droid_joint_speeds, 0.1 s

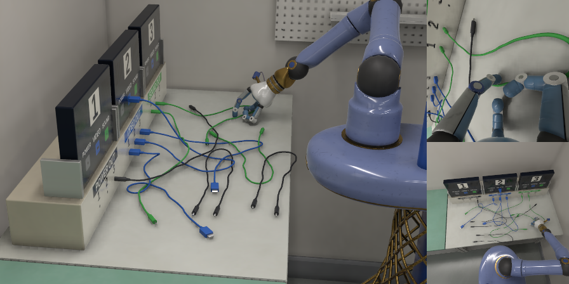R joints 103 68 53 113 -36 0 135, 449 -359 811, 74 -1 -67, -67 0 -74, 9, tips 0 -1 147, 16 9 108, -16 9 108. Torso joints 523. Base. Camera 300 1646 1645, 10 -90 -42, -99 -12 1

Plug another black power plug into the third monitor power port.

[0.29, 0.12, 0.13, -0.03, -0.07, 0.22, -0.16, 0.93, 0.000, 0.000, 0.000, 0.000, 0.000, 0.000, 0.000, 0.000, 0.000, 0.000, 0.000, 0.000, 0.00]
